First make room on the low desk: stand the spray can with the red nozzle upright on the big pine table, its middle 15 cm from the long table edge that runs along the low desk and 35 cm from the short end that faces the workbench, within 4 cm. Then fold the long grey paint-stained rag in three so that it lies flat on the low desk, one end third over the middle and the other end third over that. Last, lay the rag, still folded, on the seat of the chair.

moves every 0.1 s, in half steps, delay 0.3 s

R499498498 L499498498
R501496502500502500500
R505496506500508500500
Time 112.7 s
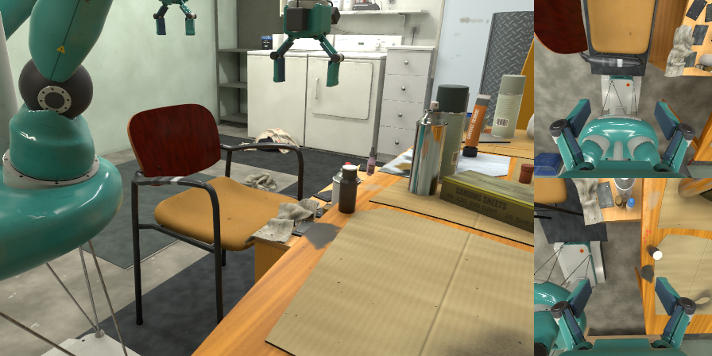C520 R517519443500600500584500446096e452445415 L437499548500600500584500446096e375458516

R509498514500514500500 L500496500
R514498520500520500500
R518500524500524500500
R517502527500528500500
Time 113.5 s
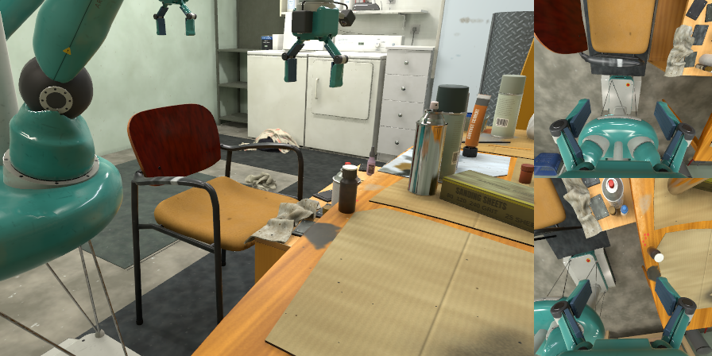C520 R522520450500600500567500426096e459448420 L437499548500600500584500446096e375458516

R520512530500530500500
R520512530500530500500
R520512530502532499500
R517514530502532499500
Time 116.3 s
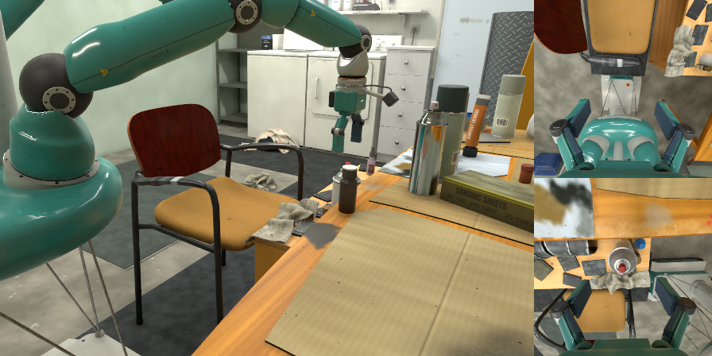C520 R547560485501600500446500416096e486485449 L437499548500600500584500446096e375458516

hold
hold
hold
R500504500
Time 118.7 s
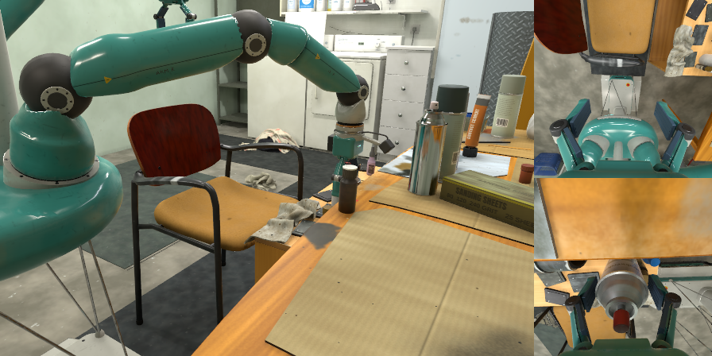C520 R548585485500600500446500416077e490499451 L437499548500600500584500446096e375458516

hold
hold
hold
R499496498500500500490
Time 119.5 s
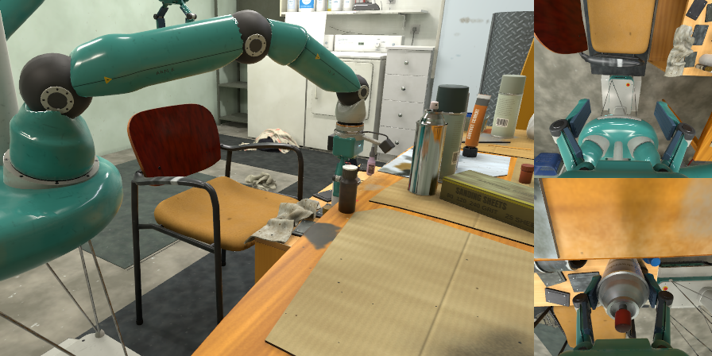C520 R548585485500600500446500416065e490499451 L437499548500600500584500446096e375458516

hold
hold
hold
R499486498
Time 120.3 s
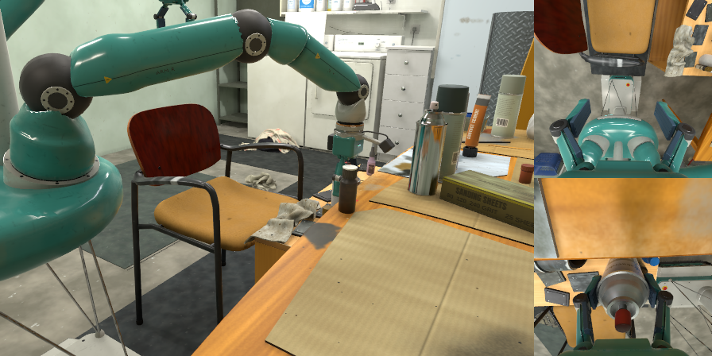C520 R547583485500600500446500416065e490497451 L437500548500600500584500446096e375459516

R499414498
R497410500
R494412499
R494416499
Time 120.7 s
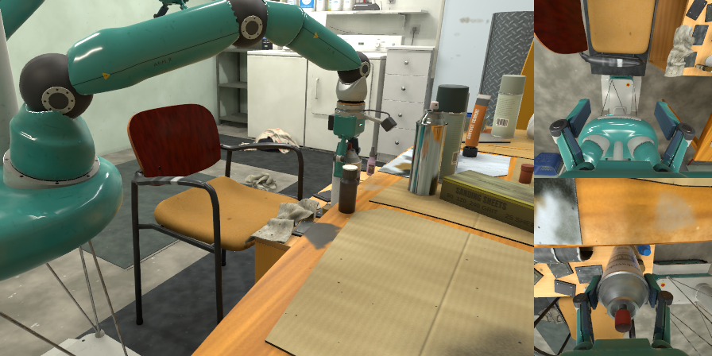C520 R547568485500600500446500416065e488489449 L437499548500600500584500446096e375459516

R494420499
R485426492500504500500
R469430482500508500500
R453432466500508500500
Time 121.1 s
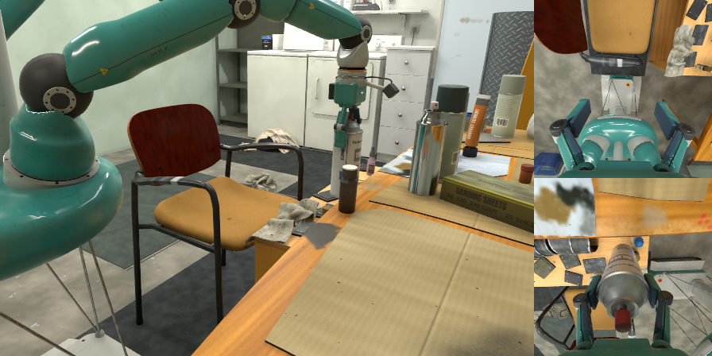C520 R546551485500600500446500416065e485482449 L437499548500600500584500446096e375459516

R443438454500508500500
R444452448501508502500
R447466445501508502500
R453478440498508501500
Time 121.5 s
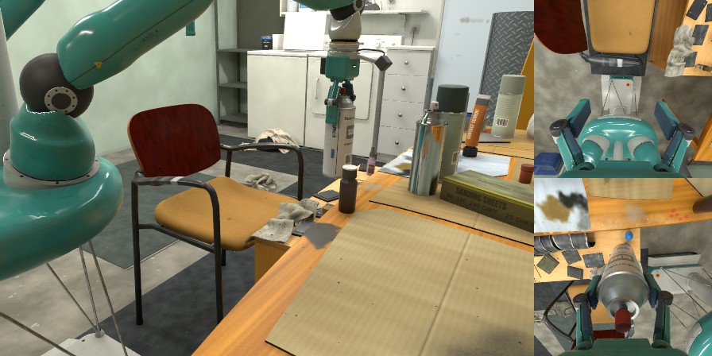C520 R537538479501600500441500419065e477467440 L437499548500600500584500446096e375459516

R457486436498508501500
R458490434500510500500
R456492432500510500500
R455490431498510501500
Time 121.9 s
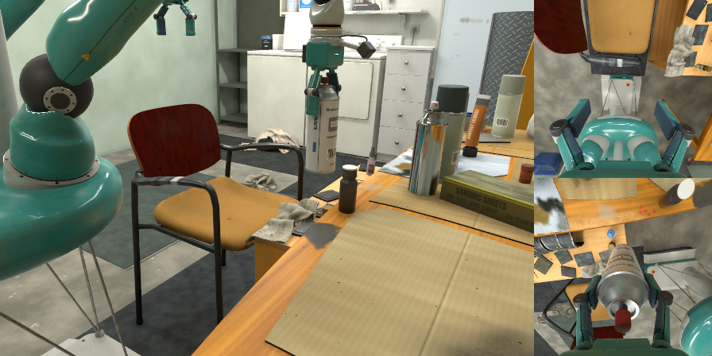C520 R527534466500600500436500423065e468455429 L437499548500600500584500446096e375459516

R457490429498510501500
R455490428500510500500
R454490429500508500500
R458490431498508501500
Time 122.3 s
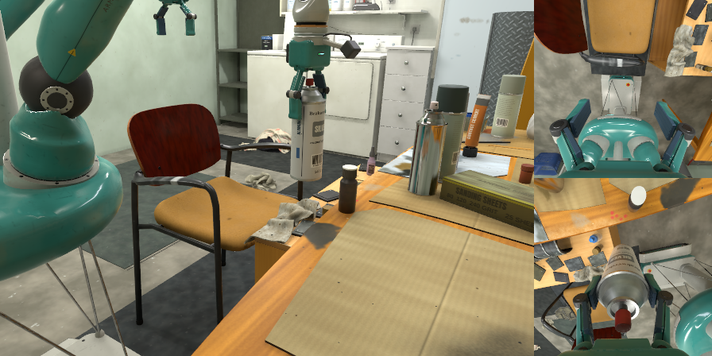C520 R518533451501600500431500428065e459448419 L437499548500600500584500446096e375459516

R464492431498510501500
R471494431500510500500
R480494429500510500500
R490492422498510501500
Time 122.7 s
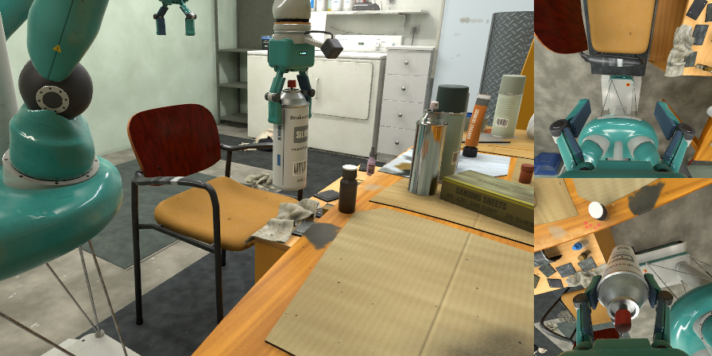C520 R509533436501600500426500433065e448443412 L437499548500600500584500446096e375459516

R502492418498510501500
R512492414500510500500
R518492415500510500500
R519492417497510500500
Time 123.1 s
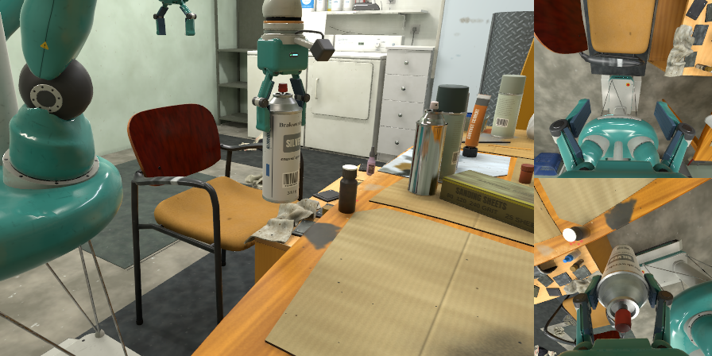C520 R507532419500600500421500439065e443442409 L437499548500600500584500446096e375459516

R522494420497510500500
R525496424500508500500
R531498425499508498500
R539498418497506500500
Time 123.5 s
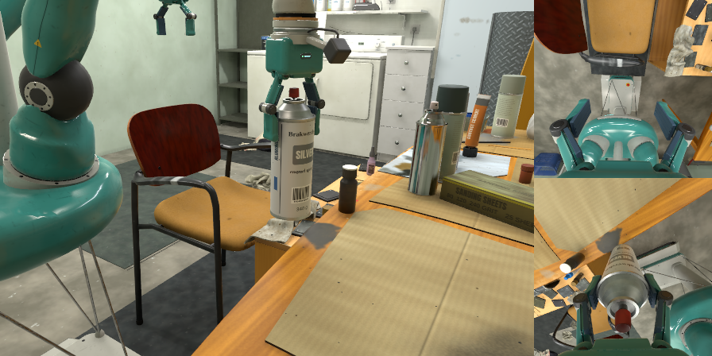C520 R511532401500600500416500445065e446443407 L437499548500600500584500446096e375458516

R545498413498506501500
R552500412500506500500
R552502415499506498500
R545500426
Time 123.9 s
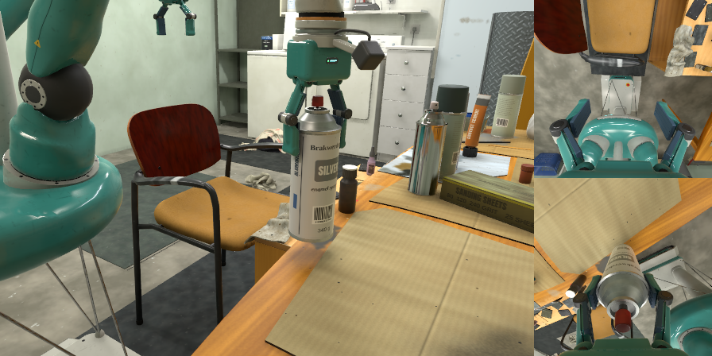C520 R519532384499600500414500449065e455449403 L437499548500600500584500446096e375458516

R538500440499504498500
R526502463499506498500
R513508481
R505514493499502498500
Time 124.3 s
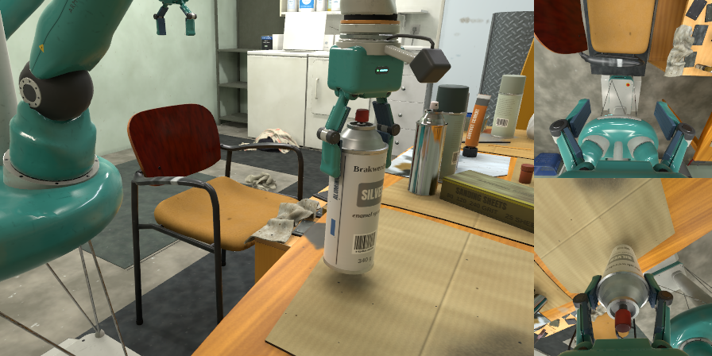C520 R530534368500600501412500452065e466459396 L437499547500600500584500446096e375458516

R502518499
R500512500
R500500500
hold
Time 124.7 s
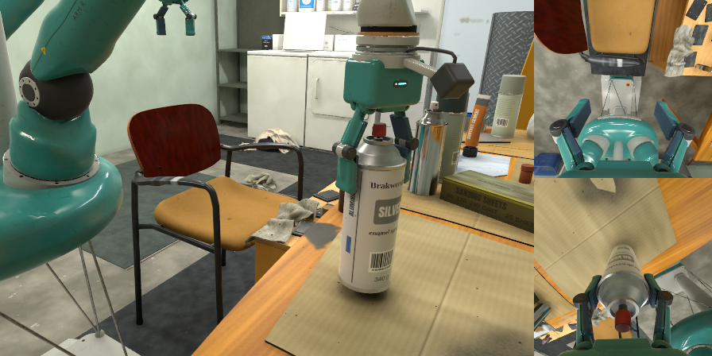C520 R532538365500600500411500454065e468462395 L437499548500600500584500446096e375458516

hold
R500500500
R502504499
R500506500
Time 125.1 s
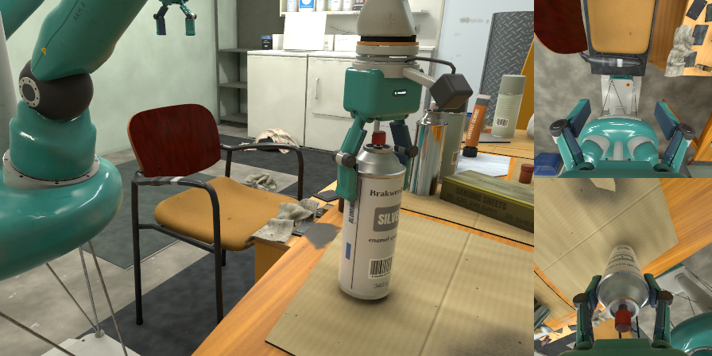C520 R532539365500600500411500454065e468462395 L437499547500600500584500446096e375459516

R500502500
R498502501
hold
R500504500
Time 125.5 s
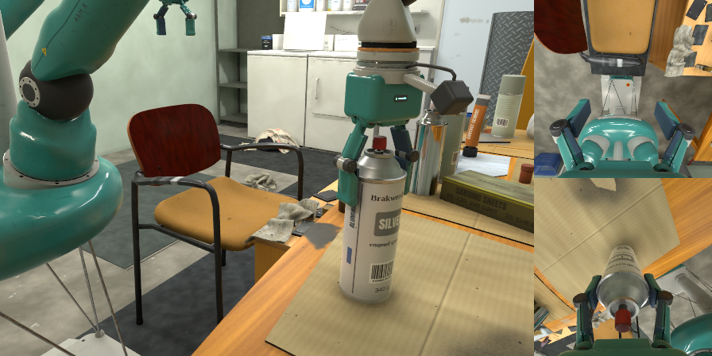C520 R532540365500600500411500454065e469463394 L437499548500600500584500446096e375458516

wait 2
R499502498500500500509
R499498498500500500517
R499496498
R499492498500500500523
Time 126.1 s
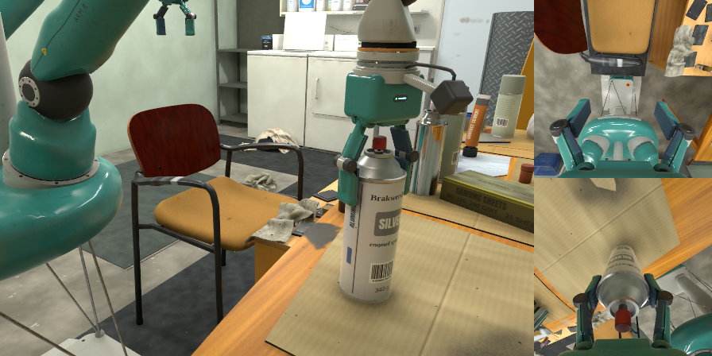C520 R532540365500600500411500454065e469463394 L437499548500600500584500446096e375458516

hold
hold
R499494498
R499492498
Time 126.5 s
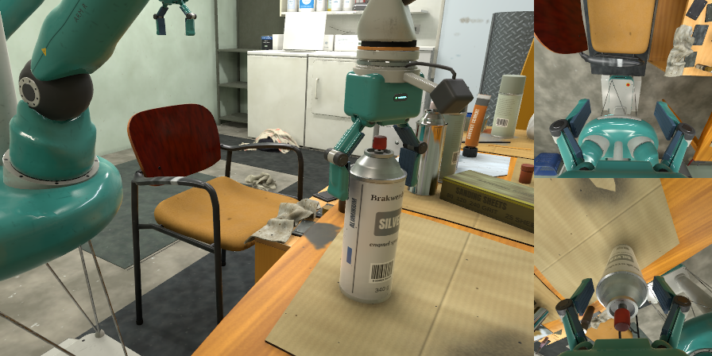C520 R532540365500600499411500454096e469463394 L437499548500600500584500446096e375459516

R500484500
R500474500
R500460500
R500446500
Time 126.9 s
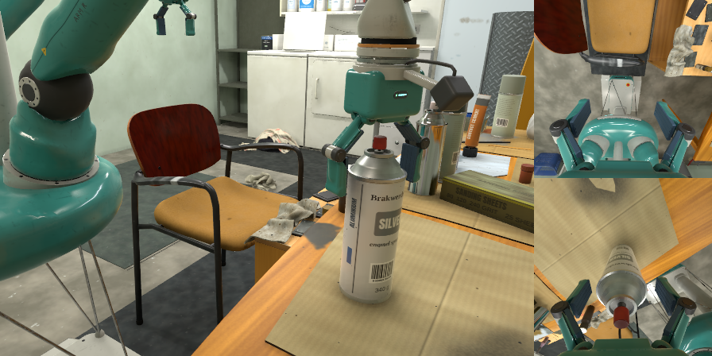C520 R532538365500600500411500454096e469462394 L437499547500600500584500446096e375459516

R501436502
R501434502
R498438504
R496444508
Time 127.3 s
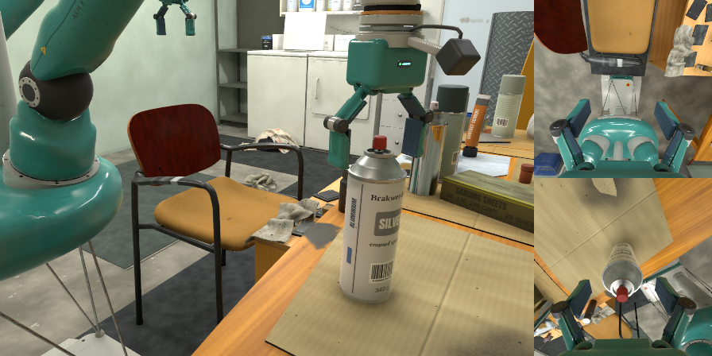C520 R532528365500600499411500454096e467461395 L437499548500600500584500446096e375458516

R495456509
R495470509
R497486505
hold
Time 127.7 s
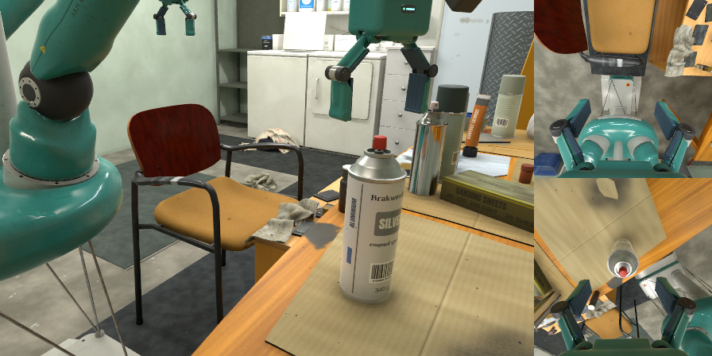C520 R532517367500600499411500454096e466459397 L437499548500600500584500446096e375458516

hold
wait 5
R492498512502498499500
R483498527502496499496
R473496543502494499500
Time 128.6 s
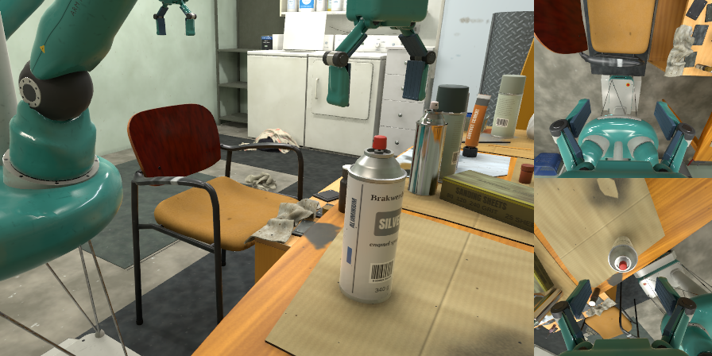C520 R531515368500600500411500454096e465458397 L437499548500600500584500446096e375458516

R466496557503490497493
R464496572503488497500
R461496582503488497497
R461498585504488499500
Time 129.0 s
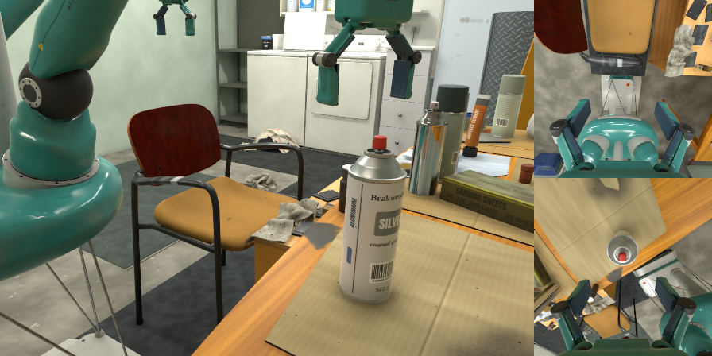C520 R527516375501600501413501451093e458451401 L437499548500600500584500446096e375459516

R460500583506486498497
R463498583506486498500
R467496585506488498496
R470498585505488496500
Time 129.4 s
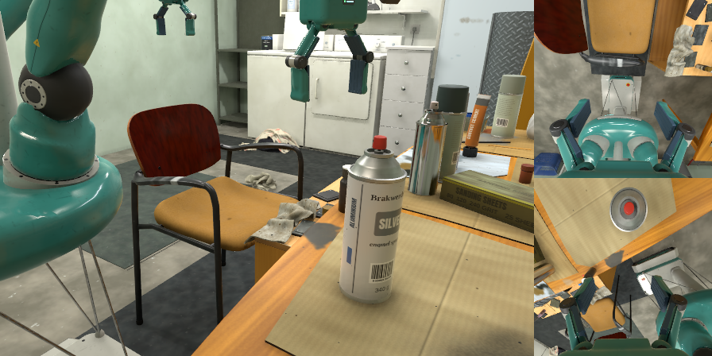C520 R519516392503600503418504443083e447443407 L437499548500600500584500446096e375459516

R472502586505488496496
R474504587505488496500
R472506588505488496496
R471514590506488498500
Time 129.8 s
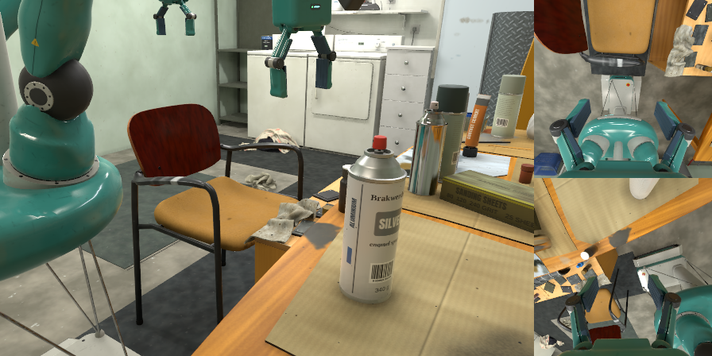C520 R511516411505600506424508436074e438440408 L437499548500600500584500446096e375459516

R471520590506488498496
R475526589505488496500
R481528589505488496496
R482532585506490498500
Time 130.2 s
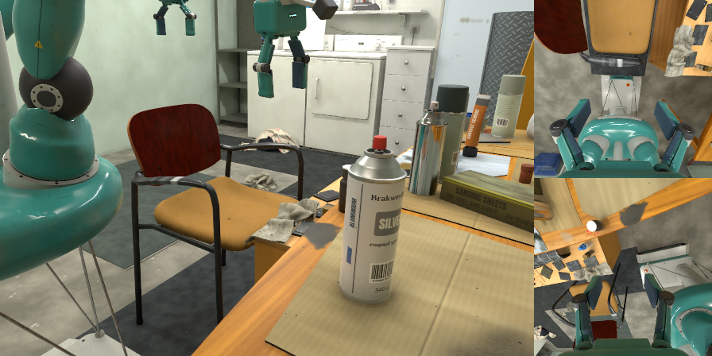C520 R505519430507599509430511429064e435439407 L437499548500600500584500446096e375459516

R484534581507490496497
R486536577506490495500
R489540574506490495497
R492548575506492495500
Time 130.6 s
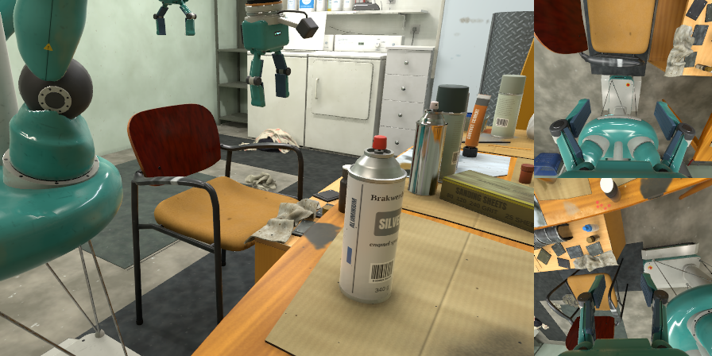C520 R501526449509599513437515424054e439440409 L437499548500600500584500446096e375458516

R495554572508492494497
R497556562508492494500
R498554548506494495500
R499542537505496496500
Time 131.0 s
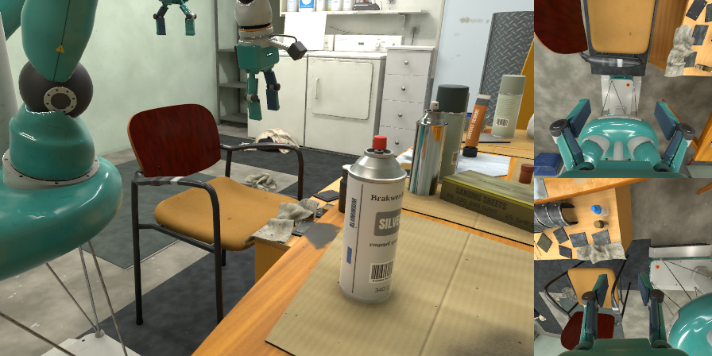C520 R498536465512598517443521420046e447442415 L437499548500600500584500446096e375458516

R501528526
R499512511502498499500
R500502503502498499503
hold
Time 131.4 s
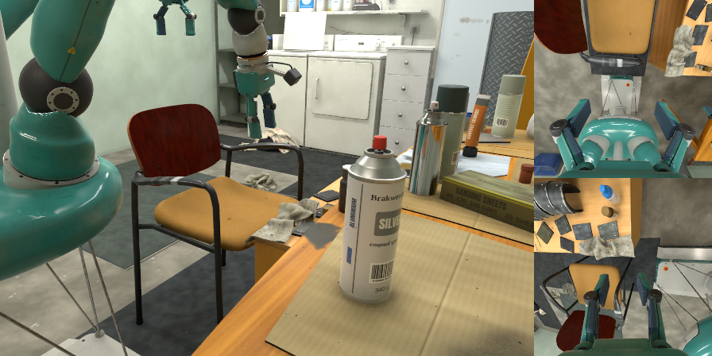C520 R498547476514597521447525419045e454445421 L437499548500600500584500446096e375458516

hold
R500496500500500500495
hold
hold
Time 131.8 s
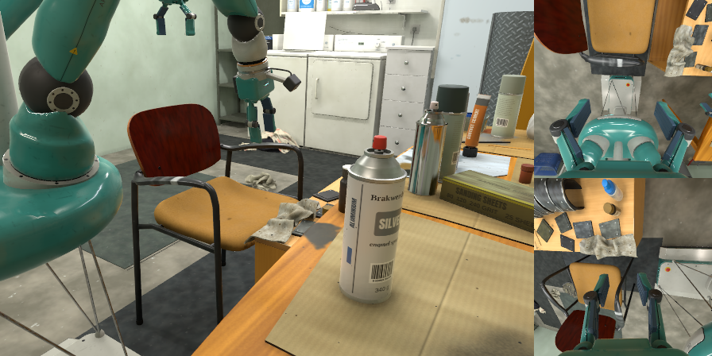C520 R498549477514597522448526419048e455445422 L437499548500600500584500446096e375458516

R499496498500500500507
hold
R499498498
R500502500 L499502498
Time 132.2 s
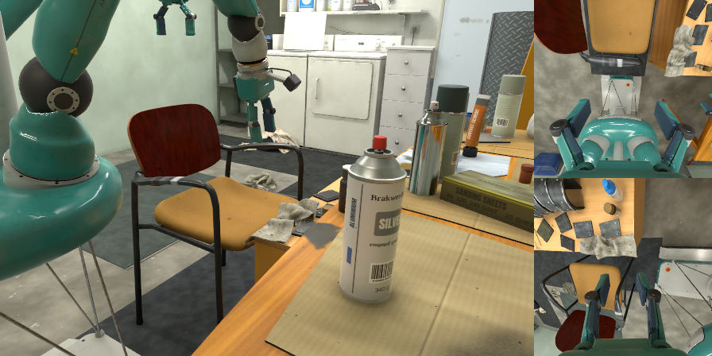C520 R498549477514597522448526419044e454445422 L437499548500600500584500446096e375459516

R502512499e500516500 L499512498e500516500
R500524497e499530498 L500524500e500532500
R499534498e499538498 L500534500e500540500
R500540500e501540502 L499540498e497538500
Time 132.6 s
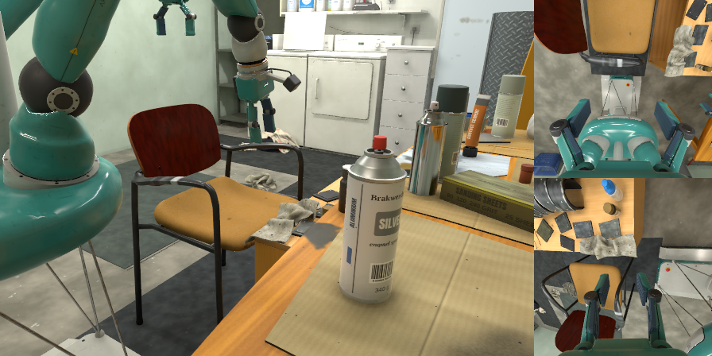C520 R498549477514597522448526419044e455447422 L437500547500600500584500446096e375459516

R500550500e507546505 L499550498e496538501
R500546500e504544502 L500546500e497540500
R499538498e500542500 L500538500e500542500
R499534498e499540498 L499534498e500542500
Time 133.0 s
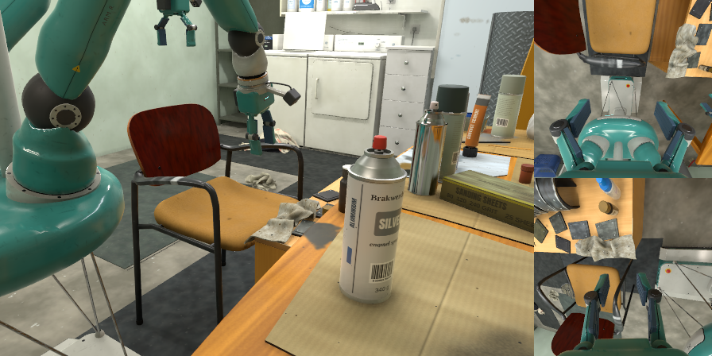C520 R498558477514597522448526419044e455456422 L437509547500600500584500446096e374468516

R499538498e500540500 L499536498e500540500
R500536500e500540500 L499536498e500540500
R500536500e500540500 L499538498e500540500
R500534500e499540498 L499536498e500540500
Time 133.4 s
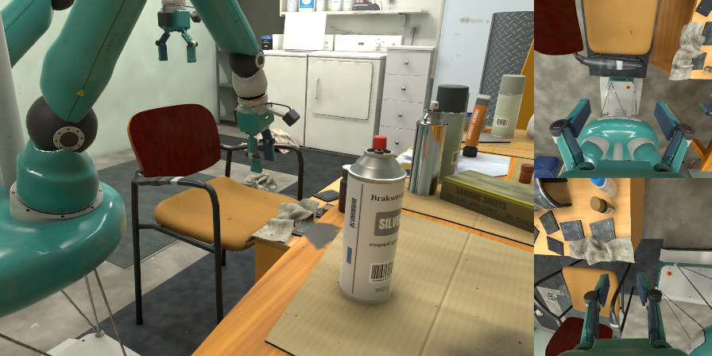C520 R498568476514597522448526419044e455465422 L437519548500600500584500446096e374477516

R499536498e500540500 L500536500e500540500
R499536498e499540498 L500534500e500540500
R499536498e499540498 L499536498e500540500
R500538500e500542500 L499538498e500540500
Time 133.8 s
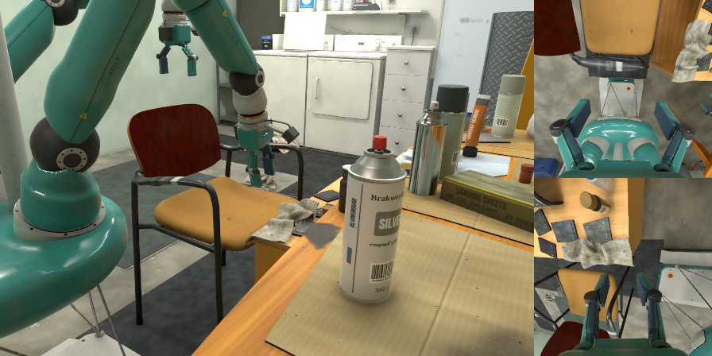C520 R498577477514597522448526419044e455473422 L437528548500600500584500446096e374486516

R500538500e500542500 L500538500e500542500
R500536500e500542500 L500536500e500542500
R499536498e499540498 L499538498e500540500
R499536498e499540498 L499536498e500540500
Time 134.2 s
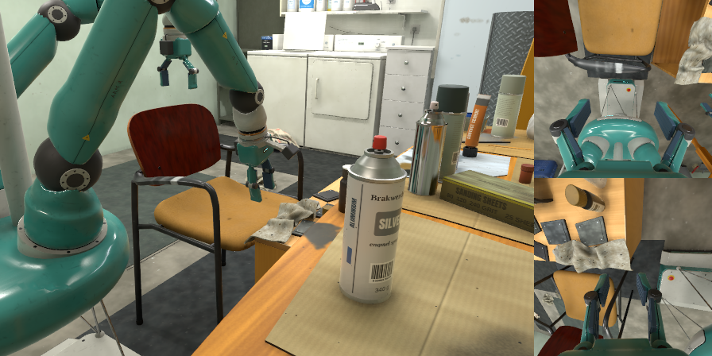C520 R498586477514597522448526419044e455482422 L437536548500600500584500446096e374495516

R500536500e499540498 L500534500e502542499
R500530500e496538498 L500528500e504544499
R500520500e493532495 L499520498e504536499
L499508498
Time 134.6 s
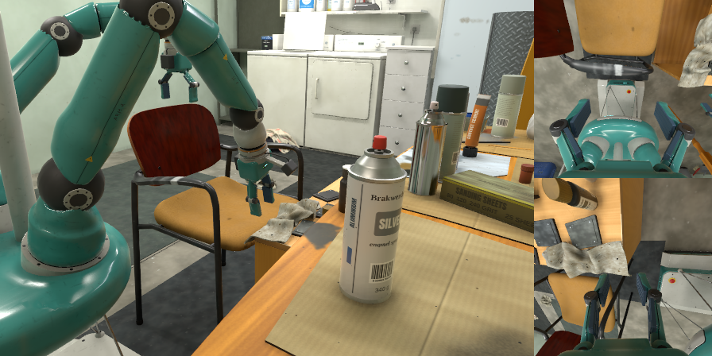C520 R498594476514597522448526419044e455491422 L437545548500600500584500446096e374504516

hold
R499498498
hold
hold
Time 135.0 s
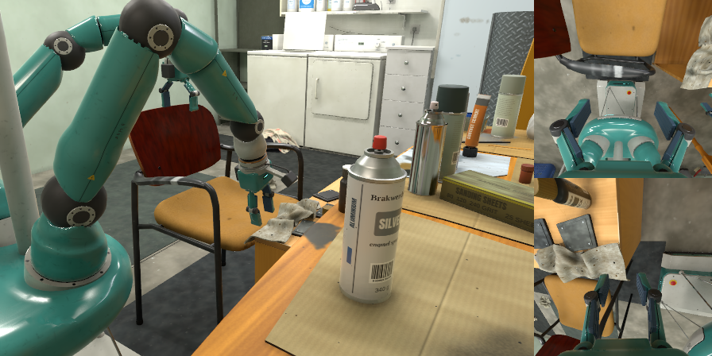C520 R498598477514597522448526419044e454495422 L437549548500600500584500446096e375508516

R500498500
R498502504500498500500
R498506510500496500503
R499512514500492500503
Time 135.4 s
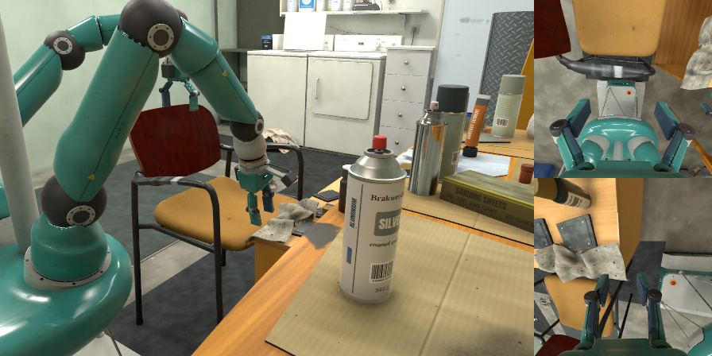C520 R498599476514597522448526419044e455495422 L437549548500600500584500446096e375508516

R500518518500490500503
R498522523501488502497
R498526523500486500500
R501530520502488499500
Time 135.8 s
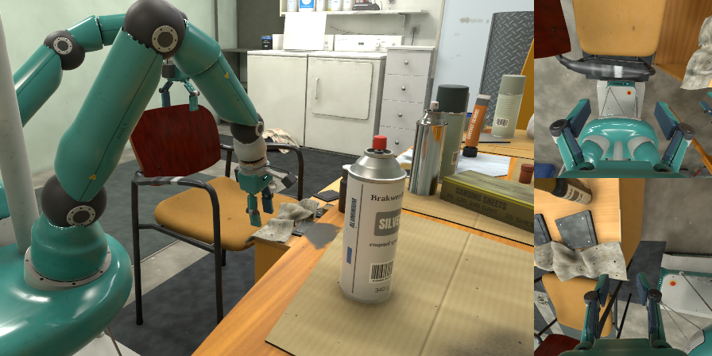C520 R498601479513597522451526416048e457497425 L437549548500600500584500446096e375508516

R504532517502490499500
R505528512500494500500
R504524507
R501518504
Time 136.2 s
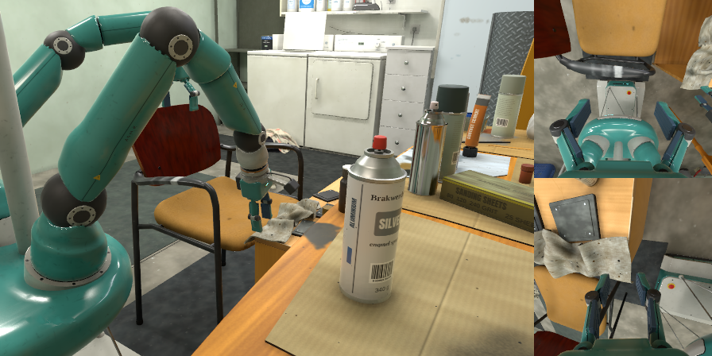C520 R498608484511597523459526412042e462500430 L437549548500600500584500446096e375508516

R501514504
R501510502
R501506502
R501504502
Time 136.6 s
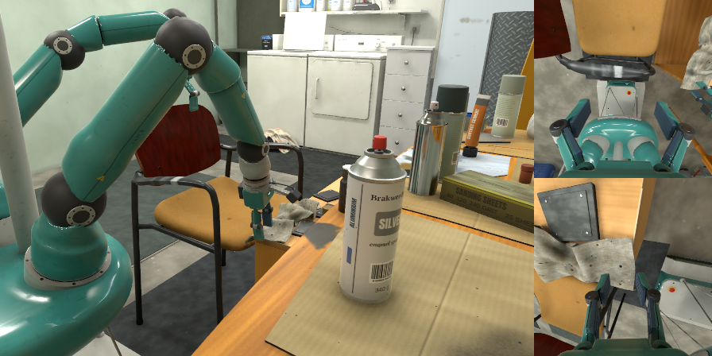C520 R498613485510597523461526412042e466503432 L437549548500600500584500446096e375508516

R500502500
hold
hold
hold
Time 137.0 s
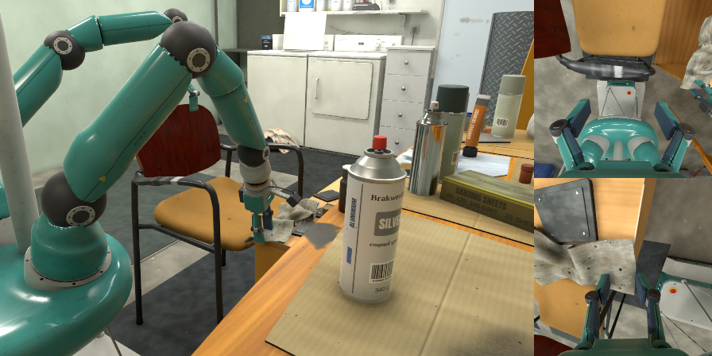C520 R499616486511597523461526412042e467504433 L437549548500600500584500446096e375508516

R500500500
R500502500500500500494
R499500498
R497496497500500500490
R496494495
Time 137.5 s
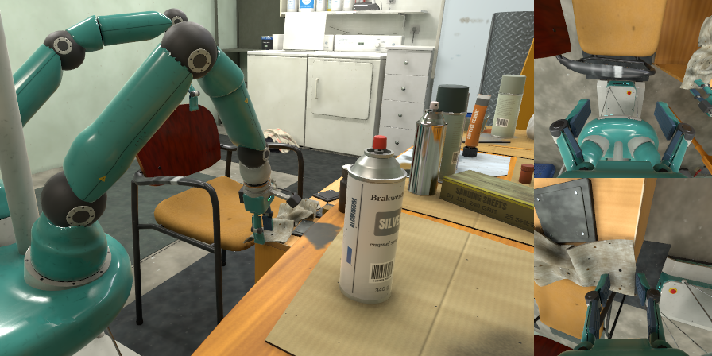C520 R499616486511597523461526412042e467505434 L437549548500600500584500446096e375508516

R498496494500500500494
R499496496
R498496494500500500496
hold
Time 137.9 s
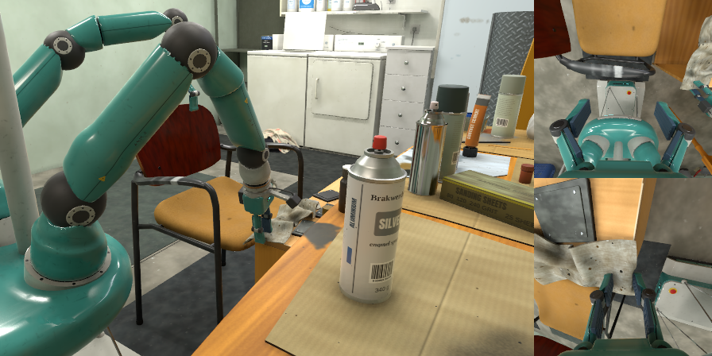C520 R498616485511597524461526412029e467504433 L437549548500600500584500446096e375508516

R499496496
hold
hold
hold
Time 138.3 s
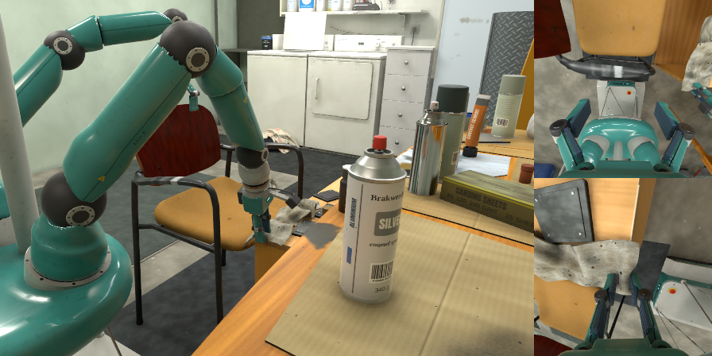C520 R498616485511597524461526412022e466504432 L437549548500600500584500446096e375508516

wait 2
R499496498500500500494
R497496497500500500490
R497494497
R499494496500500500497
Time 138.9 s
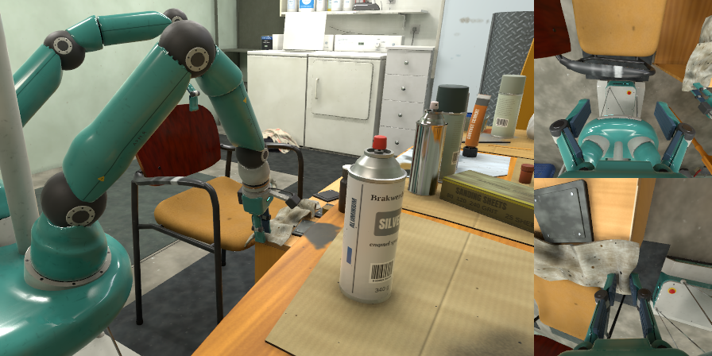C520 R498616484511597524461526412022e466504432 L437549548500600500584500446096e375508516

hold
R497496497500500500497
R497494497
hold
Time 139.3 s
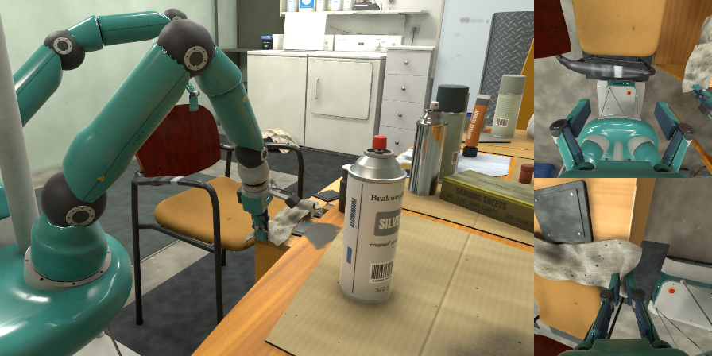C520 R498615484511597524461526412007e466503432 L437549548500600500584500446096e375508516

hold
hold
hold
hold
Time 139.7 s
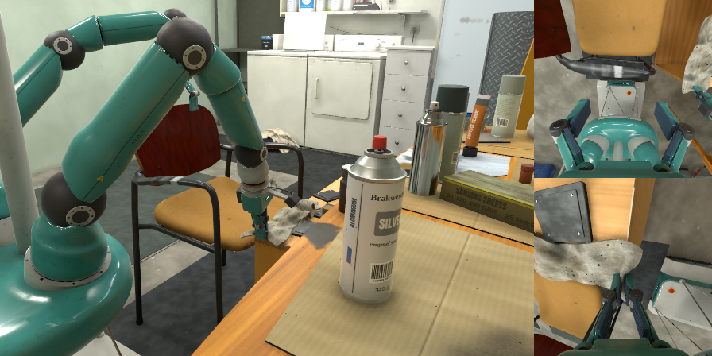C520 R497615483511597524461526412004e465503431 L437549548500600500584500446096e375508516

hold
R500488500
R500478500
R501464502500502500500
R504452505
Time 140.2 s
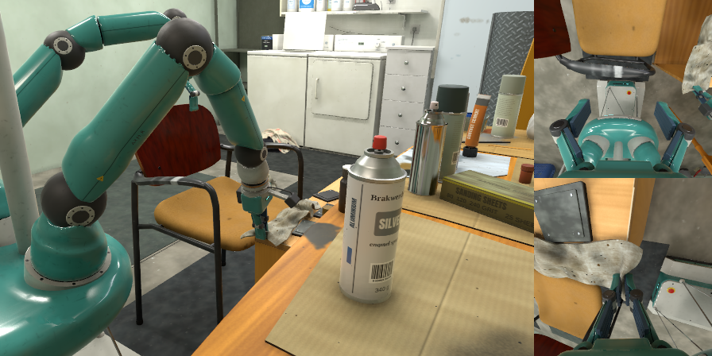C520 R497614483511597524461526412004e465503431 L437549548500600500584500446096e375508516

R508444506500504500500
R509440508503504500500
R512438511504504499500
R514436514504504499500
